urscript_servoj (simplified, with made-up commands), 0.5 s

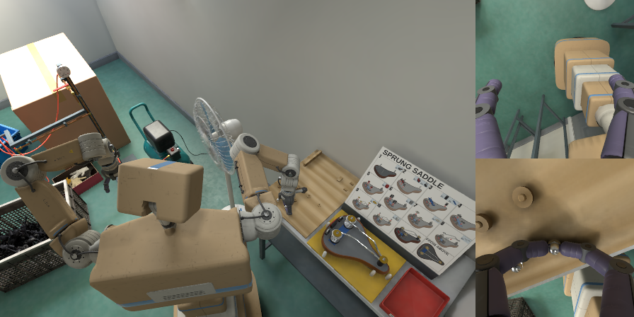R joints 98 -9 119 121 63 -8 -20, 269 -426 8, 0 0 -100, -100 -3 0, 11, tips 0 -14 131, 0 13 131. L joints 134 34 -104 117 -84 36 -100, 331 239 264, 0 0 -100, 0 -100 0, 126, tips 0 75 146, 0 -74 147. Torso joints 497. Base. Camera -374 -193 1203, 63 -3 -77, -13 -99 -7
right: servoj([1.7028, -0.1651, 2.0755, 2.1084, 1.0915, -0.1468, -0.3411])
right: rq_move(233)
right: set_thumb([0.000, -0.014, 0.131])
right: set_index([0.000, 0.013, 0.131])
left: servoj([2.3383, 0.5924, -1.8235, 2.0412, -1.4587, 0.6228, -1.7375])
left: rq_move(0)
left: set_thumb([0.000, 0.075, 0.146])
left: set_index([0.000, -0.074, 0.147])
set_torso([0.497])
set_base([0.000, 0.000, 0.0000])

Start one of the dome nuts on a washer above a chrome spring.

right: servoj([1.7015, -0.1649, 2.0763, 2.1071, 1.0911, -0.1478, -0.3402])
right: rq_move(255)
right: set_thumb([0.000, -0.009, 0.127])
right: set_index([0.000, 0.004, 0.126])
